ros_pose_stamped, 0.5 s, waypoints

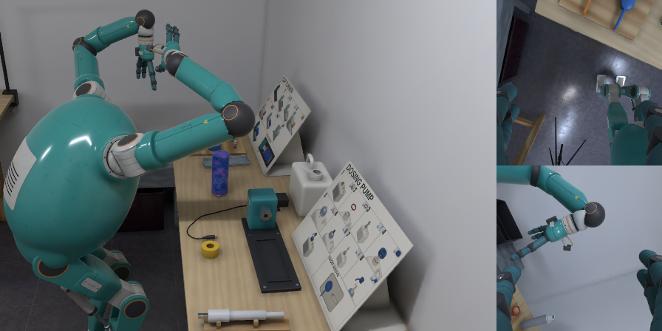R 312 98 467, 20 98 -6, 35 -1 94, 126, tips 0 -73 146, 12 72 147, -12 72 147. L 334 348 274, 0 0 -100, 0 -100 0, 126, tips 0 75 145, 12 -74 147, -12 -74 147. Base. Camera -309 -1514 938, 46 76 -46, 87 -49 6
right_pose: {position: {x: 0.3120, y: 0.0981, z: 0.4671}, orientation: {x: -0.198, y: -0.700, z: -0.684, w: 0.051}}
right_gripper: {position: 0.1261}
right_thumb: {thumb_x: 0.0000, thumb_y: -0.0732, thumb_z: 0.1458}
right_index: {index_x: 0.0115, index_y: 0.0718, index_z: 0.1470}
right_middle: {middle_x: -0.0115, middle_y: 0.0718, middle_z: 0.1470}
left_pose: {position: {x: 0.3335, y: 0.3485, z: 0.2738}, orientation: {x: -1.000, y: 0.000, z: 0.000, w: 0.000}}
left_gripper: {position: 0.1261}
left_thumb: {thumb_x: 0.0000, thumb_y: 0.0751, thumb_z: 0.1454}
left_index: {index_x: 0.0115, index_y: -0.0741, index_z: 0.1465}
left_middle: {middle_x: -0.0115, middle_y: -0.0741, middle_z: 0.1465}
base: {forward: 0.0000, left: 0.0000, turn_left: 0.000}

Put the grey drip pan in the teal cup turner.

right_pose: {position: {x: 0.3566, y: 0.0958, z: 0.3871}, orientation: {x: -0.192, y: -0.807, z: -0.557, w: 0.043}}
right_gripper: {position: 0.0895}
right_thumb: {thumb_x: 0.0000, thumb_y: -0.0560, thumb_z: 0.1458}
right_index: {index_x: 0.0115, index_y: 0.0492, index_z: 0.1469}
right_middle: {middle_x: -0.0115, middle_y: 0.0492, middle_z: 0.1469}
left_pose: {position: {x: 0.3344, y: 0.3474, z: 0.2736}, orientation: {x: -1.000, y: 0.000, z: 0.000, w: 0.000}}
